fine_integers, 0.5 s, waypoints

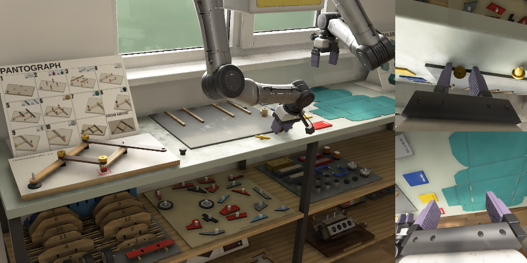R 165 -447 189, 0 0 -100, 0 -100 0, 94. L -15 -76 21, 48 0 -88, 1 100 0, 37. Base. Camera -1130 929 600, 80 -47 -38, -50 -87 2
16474,-44668,18902,-31405,-31,45,9400,-1497,-7604,2132,154,26364,-6,3700,0,0,0

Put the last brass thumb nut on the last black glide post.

16477,-44676,18932,-31410,-3,-9,9400,-1464,-7638,2079,157,26375,-24,0,22,20,4
